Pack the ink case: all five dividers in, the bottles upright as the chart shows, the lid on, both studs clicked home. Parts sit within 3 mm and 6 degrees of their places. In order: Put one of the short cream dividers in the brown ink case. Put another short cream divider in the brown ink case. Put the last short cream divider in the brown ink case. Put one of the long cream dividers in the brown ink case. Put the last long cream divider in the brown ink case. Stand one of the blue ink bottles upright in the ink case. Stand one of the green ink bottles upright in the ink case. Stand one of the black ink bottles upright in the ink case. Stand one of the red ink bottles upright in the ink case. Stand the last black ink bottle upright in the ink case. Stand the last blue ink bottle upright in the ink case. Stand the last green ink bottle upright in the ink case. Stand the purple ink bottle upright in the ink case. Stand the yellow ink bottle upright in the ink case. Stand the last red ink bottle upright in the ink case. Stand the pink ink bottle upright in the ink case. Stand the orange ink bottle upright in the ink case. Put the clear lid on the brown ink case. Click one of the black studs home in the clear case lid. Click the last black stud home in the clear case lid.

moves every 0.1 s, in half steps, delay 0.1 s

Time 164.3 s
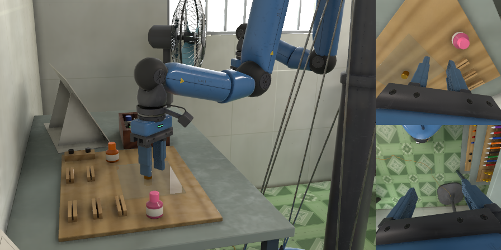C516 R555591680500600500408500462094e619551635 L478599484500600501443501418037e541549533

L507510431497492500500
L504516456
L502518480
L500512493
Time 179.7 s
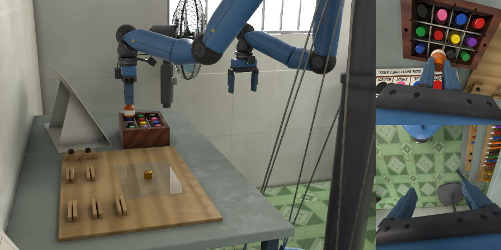C516 R555591680500600500408500462094e619551635 L447591622500600500521500402020e514534577

L499510504
hold
hold
L500500497
L500506497
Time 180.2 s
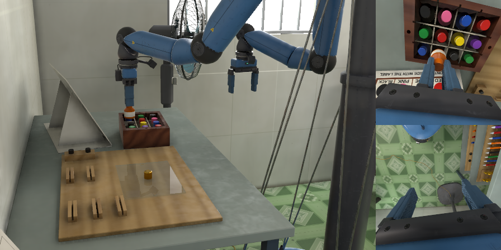C516 R555591680500600500408500462094e619551635 L447592623500600500521500402020e514534577

L500520497
L498536499
L498548499
L499552502
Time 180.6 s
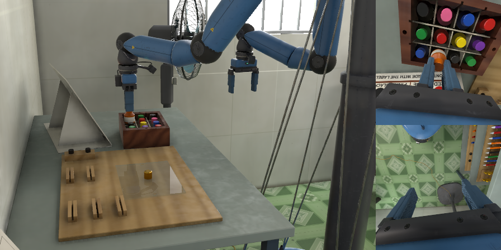C516 R555591680500600500408500462094e619551635 L446599622500600500521500402020e513534577

L500546500
L500534500
L500518500
hold
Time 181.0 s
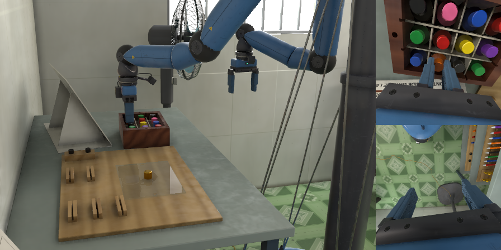C516 R555591680500600500408500462094e619551635 L446607622500600500521500402020e512533578

hold
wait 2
L500502500
L502504501500500500515
L502502501500500500510
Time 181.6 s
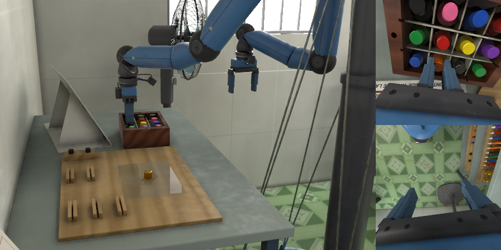C516 R555591680500600500408500462094e619551635 L446608622500600500521500402020e512533578

L500502500
hold
hold
R500500500
hold
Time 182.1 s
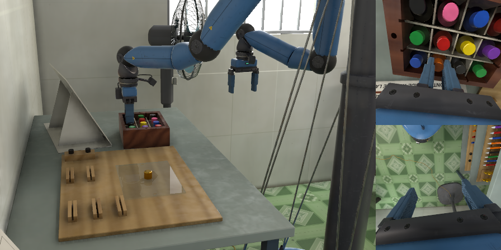C516 R555591680500600500408500462094e619551635 L446608622500600500521500402024e512533578

L500500500
hold
hold
hold
L503478500
